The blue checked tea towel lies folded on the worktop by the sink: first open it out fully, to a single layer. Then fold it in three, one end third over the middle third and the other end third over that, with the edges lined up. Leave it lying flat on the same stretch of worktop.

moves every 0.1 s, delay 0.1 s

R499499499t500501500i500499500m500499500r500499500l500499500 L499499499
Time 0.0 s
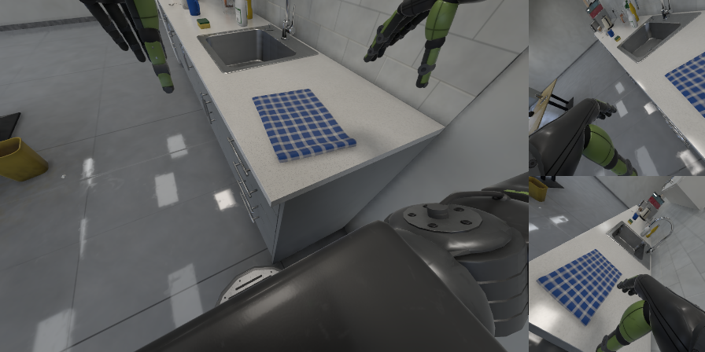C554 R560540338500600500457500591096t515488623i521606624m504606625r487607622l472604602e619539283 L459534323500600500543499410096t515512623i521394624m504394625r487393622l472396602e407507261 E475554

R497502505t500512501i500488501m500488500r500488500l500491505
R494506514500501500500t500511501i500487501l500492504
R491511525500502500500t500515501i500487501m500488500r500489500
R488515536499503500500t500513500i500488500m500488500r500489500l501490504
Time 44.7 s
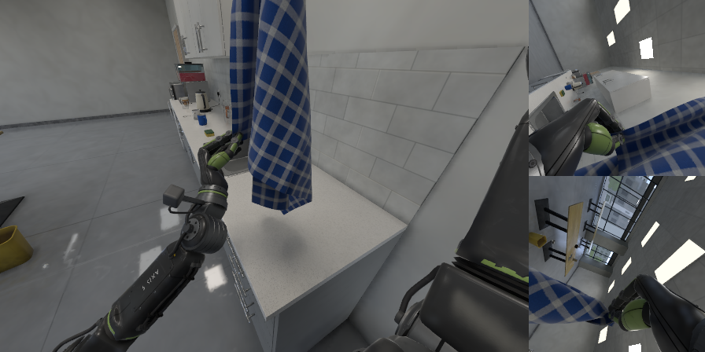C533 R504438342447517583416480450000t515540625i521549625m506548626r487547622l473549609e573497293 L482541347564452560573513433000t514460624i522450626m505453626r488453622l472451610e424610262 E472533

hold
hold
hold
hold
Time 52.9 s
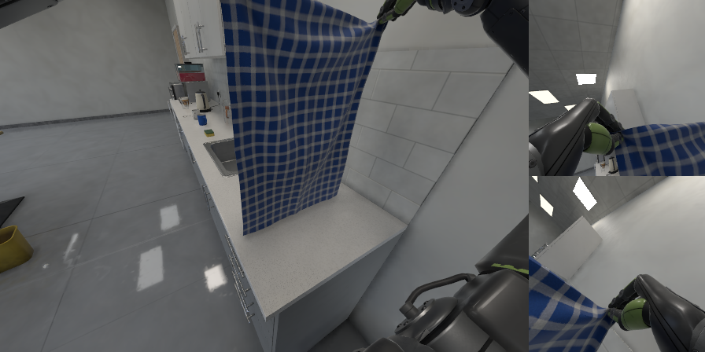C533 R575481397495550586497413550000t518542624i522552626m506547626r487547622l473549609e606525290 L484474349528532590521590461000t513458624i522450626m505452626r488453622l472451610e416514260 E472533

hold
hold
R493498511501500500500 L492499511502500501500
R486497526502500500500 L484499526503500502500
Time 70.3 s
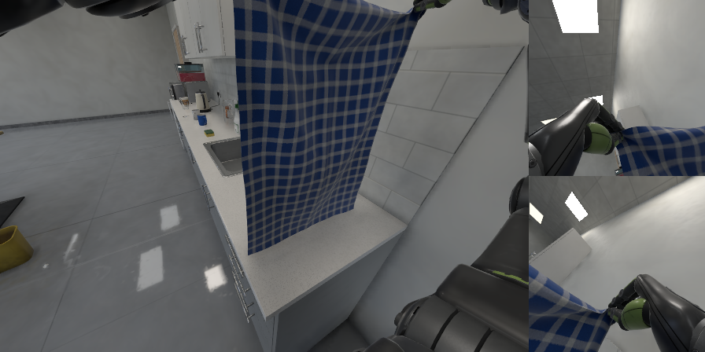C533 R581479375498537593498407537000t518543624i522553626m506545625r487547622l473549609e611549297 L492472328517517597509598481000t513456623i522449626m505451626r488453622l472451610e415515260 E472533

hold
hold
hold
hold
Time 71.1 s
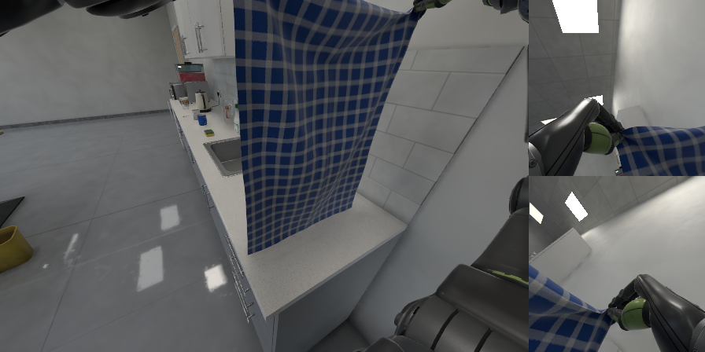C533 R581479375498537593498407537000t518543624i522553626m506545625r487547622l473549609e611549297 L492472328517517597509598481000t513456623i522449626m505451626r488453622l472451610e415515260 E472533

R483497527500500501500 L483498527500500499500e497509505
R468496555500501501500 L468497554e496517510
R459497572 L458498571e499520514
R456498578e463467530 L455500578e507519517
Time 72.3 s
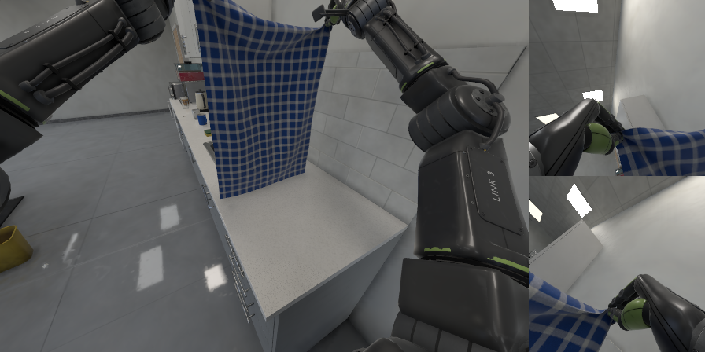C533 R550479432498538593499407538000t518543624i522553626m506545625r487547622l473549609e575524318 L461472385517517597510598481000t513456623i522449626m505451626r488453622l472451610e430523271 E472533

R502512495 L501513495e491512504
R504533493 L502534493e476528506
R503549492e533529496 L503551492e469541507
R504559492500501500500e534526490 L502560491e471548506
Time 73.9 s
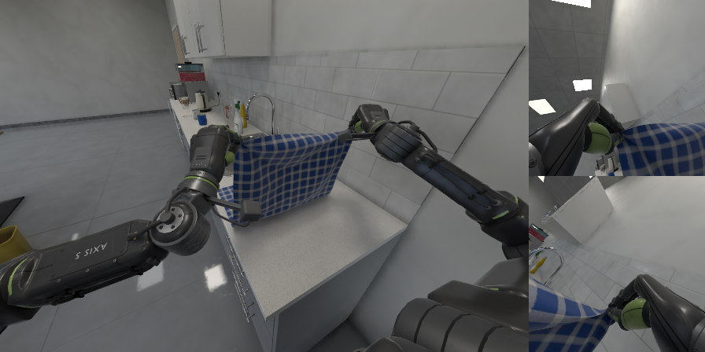C533 R573553389508561579507421561000t519543624i522553626m506545625r487547622l473549609e617570288 L484546342530528591508595469000t513456623i522449626m505451626r488453622l472451610e401570268 E472533

R523543461490503501500 L522544462496513504500e494525489
R523543462490503501500 L522543462496513503500e496524489
R524543462490504501500 L522543462497513503500e497524489
R524544461490504501500e493533454 L522543461498513504500e498526488
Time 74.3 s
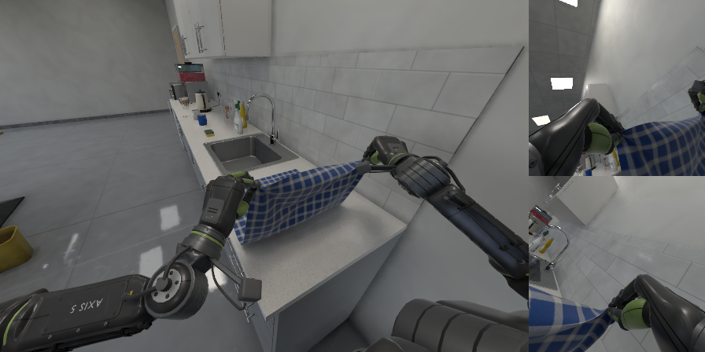C533 R584572373511571569512430570000t519543624i522553627m506545625r487547622l473549609e619586270 L495566325545534583497593463000t513456623i522449626m504451627r488453622l472451610e397581263 E472533

R523543461490504501500e489531453 L522542462499513504500e500527487
R523543461490504502500e484531452 L522543462500513504500e501527486
R523541462491504502500e481526453 L522543462500513504500e502526486
R521538465491503502500e480520457 L522542462500513504500e503525486
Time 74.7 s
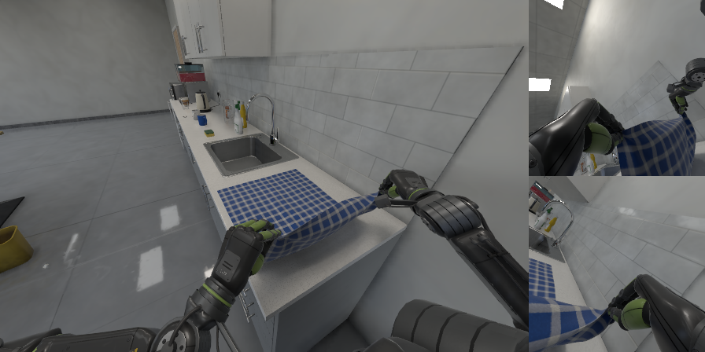C533 R594591356513581558519441578000t519544623i522553627m506545625r487547622l473549609e614600249 L505585308557538572484592464000t513456623i522449626m504450627r488453622l472451610e397593257 E472533

R520535467491503502500e479517463 L521542462500513504500e504524485
R520533468491504502500e481511465 L521544463500513504500e505524485
R519532469491504502500e479511470 L522544464500513504500e507522486
R519532470491504503500e478510473 L522543464500513504500e508520487
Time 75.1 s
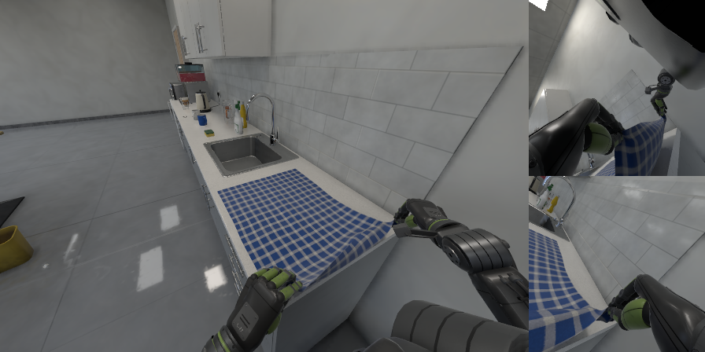C533 R603607341513588546525452584000t519544623i522554627m506545625r487547622l473549609e605607232 L516604291568542561472591469000t512456623i522450626m504450627r488453622l472451610e399605250 E472533

R519532471491504503500e476512477 L521543464500513504500e509519488
R518534471491504502500e478509478 L521545465500513504500e511518489
R516531474493503502500e482502478 L519541468500511503500e512516492
R513523479e487497479 L514529475500506502500
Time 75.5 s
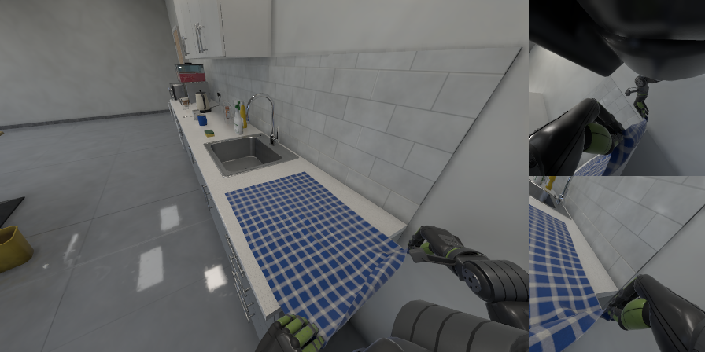C533 R612622328512593534531464588000t519544623i522554627m506545625r487547622l473549609e594612221 L526624275575546547462589475000t512456623i522450626m504450627r488453622l472451610e403614245 E472533

R509514485 L509516484499503501500
R504506492 L503506493
hold
L498499501
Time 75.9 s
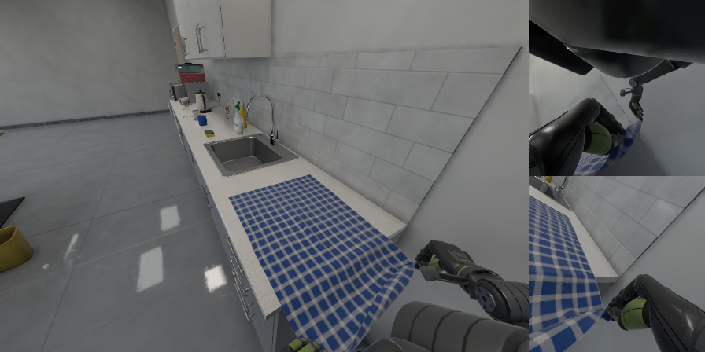C533 R615628322511594533532466588000t519544623i522554627m506545625r487547622l473549609e589611214 L530630269577547544460588477000t512456623i522450626m504450627r488453622l472451610e407618243 E472533

hold
hold
hold
R498499502 L498499501
R498499503 L498499502
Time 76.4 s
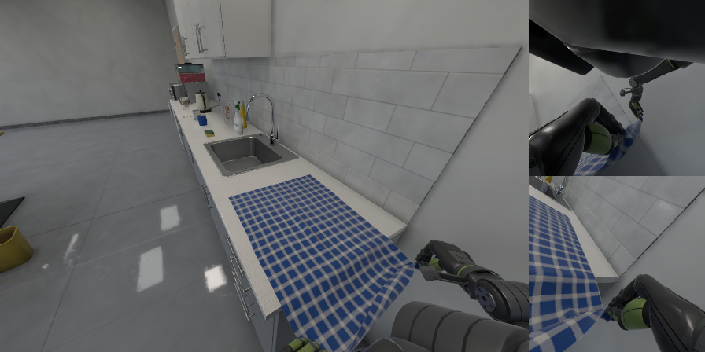C533 R615628322511594532532466588000t519544623i522554627m506545625r487547622l473549609e590611214 L530630269577547544459588476000t512456623i522450626m504450627r488453622l472451610e407618243 E472533

hold
hold
hold
R504502497
R509505493
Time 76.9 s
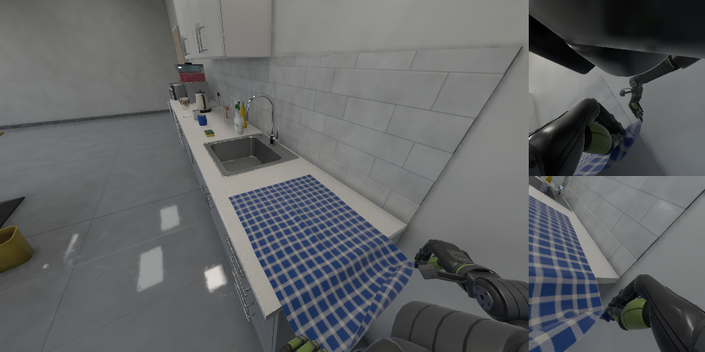C533 R615628323511594532532466588000t519544623i522554627m506545625r487547622l473549609e590611214 L529630270577547544459588476000t512456623i522450626m504450627r488453622l472451610e407618243 E472533

R509505492
R507503494
R504501496
L498500500
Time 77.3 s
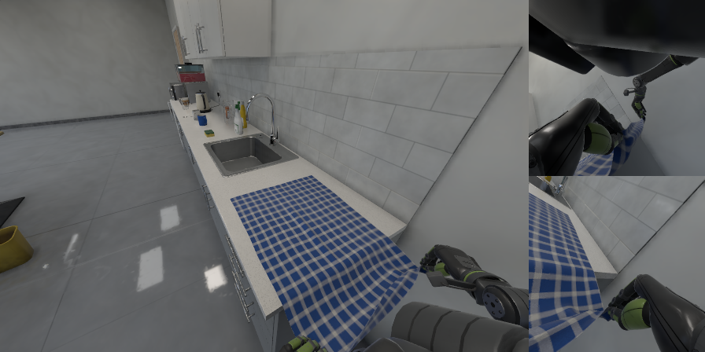C533 R619630320511594532532466588000t519544623i522554627m506545625r487547622l473549609e589609211 L529630270577547544460588476000t512456623i522450626m504450627r488453622l472451610e407618243 E472533

hold
hold
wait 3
R494492505 L496492503
R489484510502500498500 L493483507
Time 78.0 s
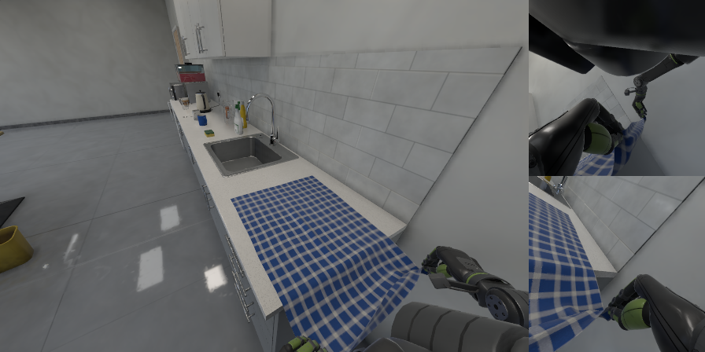C533 R619630320511594532532466588000t519544623i522554627m506545625r487547622l473549609e589609211 L530630270577547544460588476000t512456623i522450626m504450627r488453622l472451610e407618243 E472533

R487473514504500497500 L489470513
R487464517505500498500 L487459518e487475518
R487460518506499498500 L486454520e486467524
R488459517506499497500 L487453520e487463524
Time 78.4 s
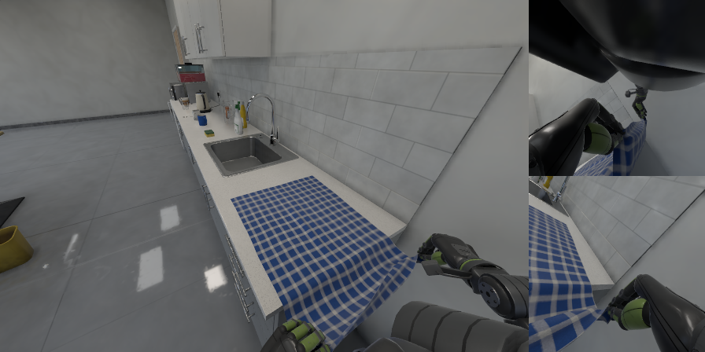C533 R615620325514592537531460586000t519544623i522554627m506545625r487547622l473549609e592611216 L526618275577547544460588476000t512456623i522450626m504450627r488453622l472451610e403611248 E472533

R490458513507499497500 L488452516e489460523
R492457509507499498500 L490450512e491456523
R494456505507498498500e511500518 L492449508e494453522
R495454502507498497500e508504522 L494448504e496450520
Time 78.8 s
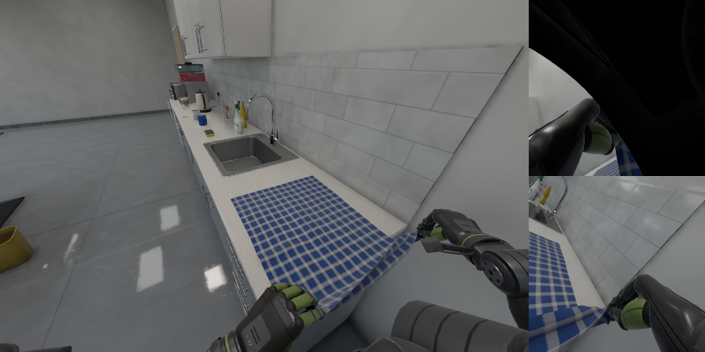C533 R610601331516587546528451583000t519544623i522554627m506545624r487547622l473549609e599609223 L521598283577547544459588476000t512456623i522450626m504450627r488453622l472451610e398594258 E472533

R496454501507499497500e511499520 L495448503e497448517
R496454501507499498500e516491518 L495448503e497446511
R496452502508499498500e519485519 L494448503e496446505
R496449503508499497500 L494447503
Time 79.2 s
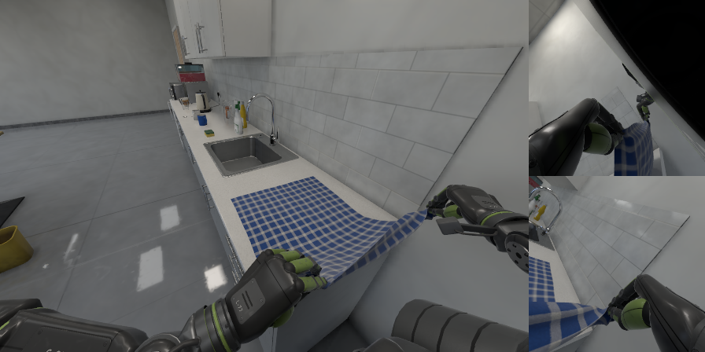C533 R609582332518581556524442578000t519544623i522554627m506545624r487547622l473549609e604608232 L520575285577547544459588476000t512456623i522450626m504450627r488453622l472451610e396571265 E472533

R496448501507499497500 L495448501
R497448500507499498500 L496447500e499446490
R497448499508499498500e515483532 L496447499e499445485
R498448498508498498500e513486538 L497447498e499450480
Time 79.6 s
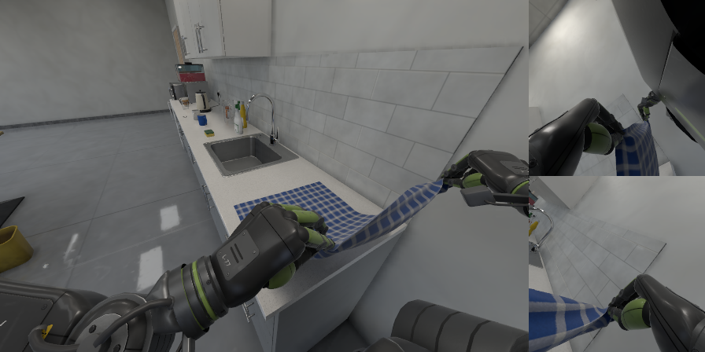C533 R607559333519574564521433571000t519544624i522554627m506544624r487547622l473549609e613599242 L518553286577547544459588476000t512456623i522450626m504450627r488453622l472451610e395547262 E472533

R499448498508498498500e512480536 L497447499e500454477
R498448498507499498500e512475534 L496447499
R498448498507499497500e508475541 L496446499
R498448498507499497500e506473540 L496446499
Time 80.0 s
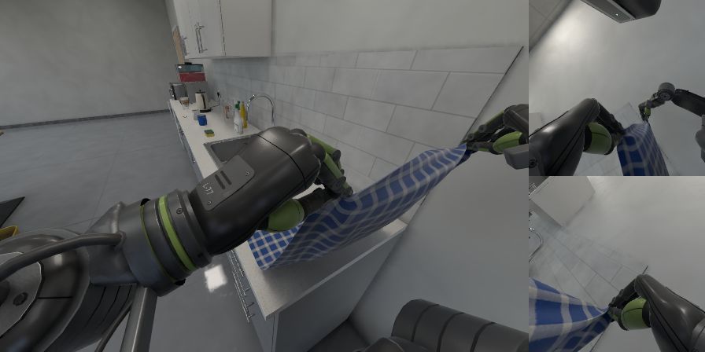C533 R607536333519566573517425563000t519544624i522553627m506544624r487547622l473549609e618590258 L518530286576547544459588476000t512456623i522450626m504450627r488453622l472451610e395526252 E472533

R498448499507499498500e502469542 L496446500
R498448499505499499500e499464544 L497446500
R499448500e494456546 L497446500
R499448501e489452546 L497446500
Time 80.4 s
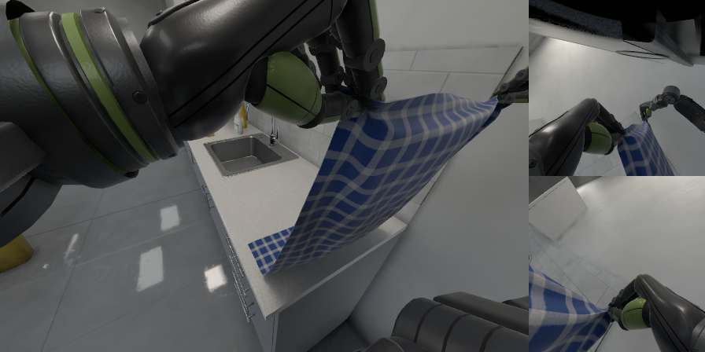C533 R606514333520558579514419557000t519543624i522553627m506544624r487547622l473549609e620575277 L517507285577547544459588476000t512456623i522450626m504450627r488453622l472451610e397511239 E472533

R498447500 L496445500
R498449499 L496447500
R498458499e488461514 L496456500501500500500
R499470499 L497468500
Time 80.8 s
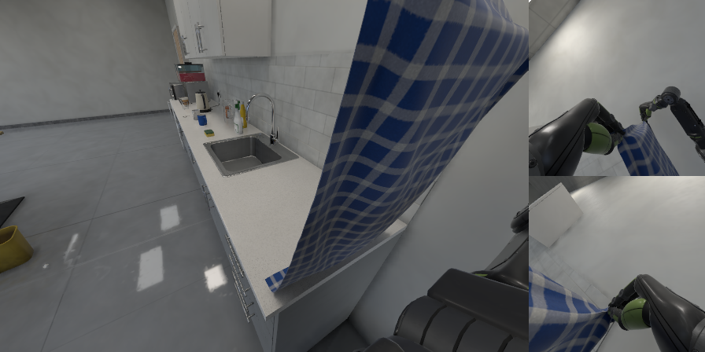C533 R606491333519558579514419557000t519543624i522553627m506544624r487547622l473549609e613553294 L517485285577547544459588476000t512456623i522450626m504450627r488453622l472451610e404498225 E472533

R500487499 L497485501
R499504501 L496502502
R498519503 L495519505
R497531504 L495530505
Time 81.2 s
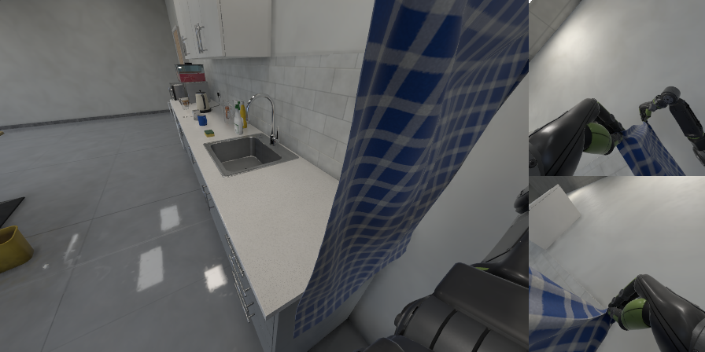C533 R606485333520558579514419556000t519543624i522553627m506544624r487547622l473549609e612547296 L517478285576547544459588477000t512456623i522450626m504450627r488453622l472451610e407495222 E472533

R496539506 L494538506
R495542508 L493541507
R495538508 L493536508
R495529507 L494527507
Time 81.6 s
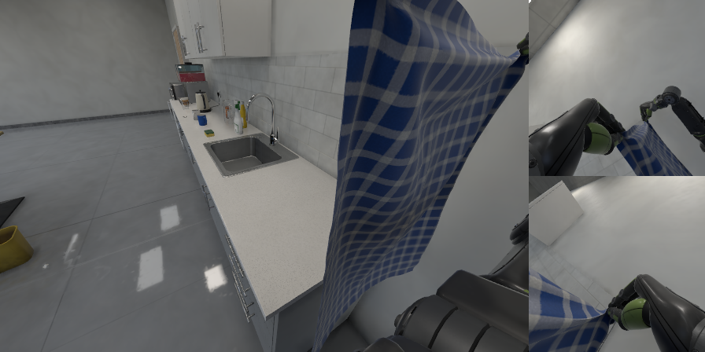C533 R605501335520558579514418556000t519543624i522553627m506544624r487547622l473549609e616563290 L516494288576547544459588477000t512456623i522450626m504450627r488453622l472451610e399505233 E472533

R496516504 L496515503
R498505500
hold
L499499498
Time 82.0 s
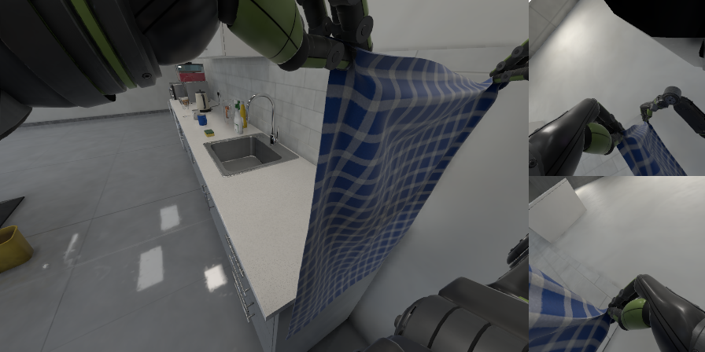C533 R604509337520558579514419556000t519543624i522553627m506544624r487547622l473549609e617571287 L514502290577547544459588477000t512456623i522450626m504450627r488453622l472451610e396511238 E472533

hold
hold
hold
hold
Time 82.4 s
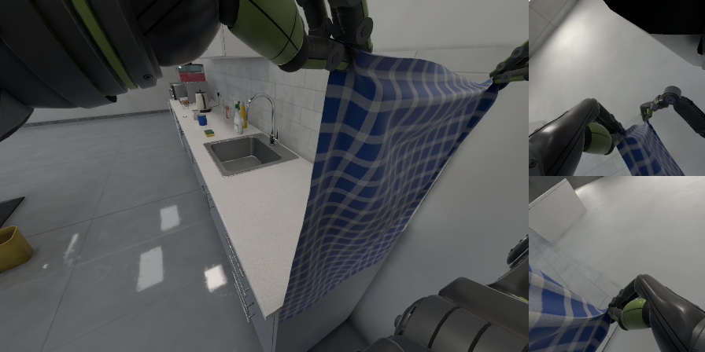C533 R604509337520558579514419556000t519543624i522553627m506544624r487547622l473549609e617571287 L514502290577547544459588477000t512456623i522450626m504450627r488453622l472451610e396511239 E472533

hold
hold
hold
hold
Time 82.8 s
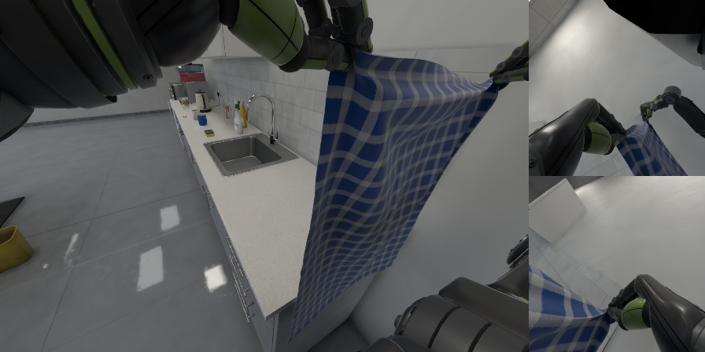C533 R604509337520558579514419556000t519543624i522553627m506544624r487547622l473549609e617571287 L514502290577547544459588477000t512456623i522450626m504450627r488453622l472451610e396511239 E472533

hold
hold
hold
hold
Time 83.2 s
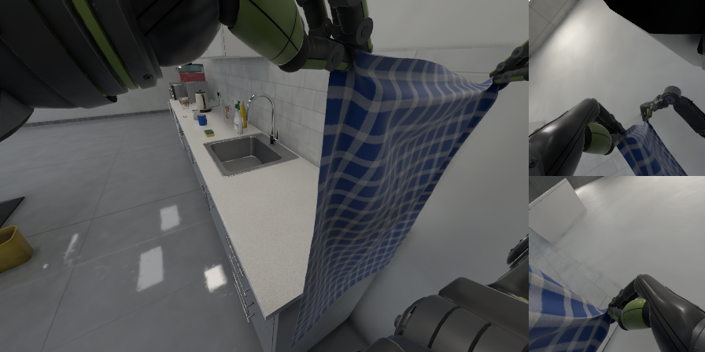C533 R604509337520558579514419556000t519543624i522553627m506544624r487547622l473549609e617571287 L514502290577547544459588477000t512456623i522450626m504450627r488453622l472451610e396511239 E472533

hold
hold
hold
hold
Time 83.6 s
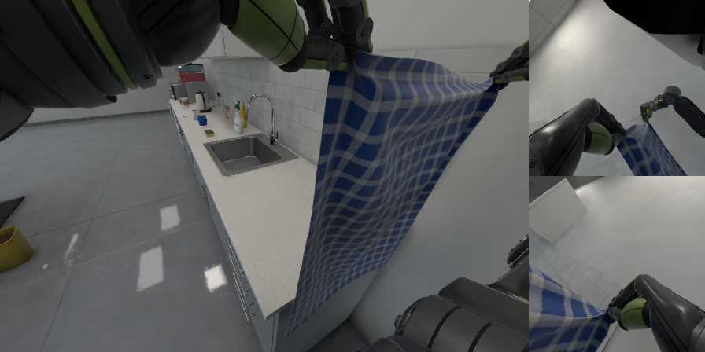C533 R604509337520558579514419556000t519543624i522553627m506544624r487547622l473549609e617571287 L514502290577547544459588477000t512456623i522450626m504450627r488453622l472451610e396511239 E472533

hold
hold
hold
hold
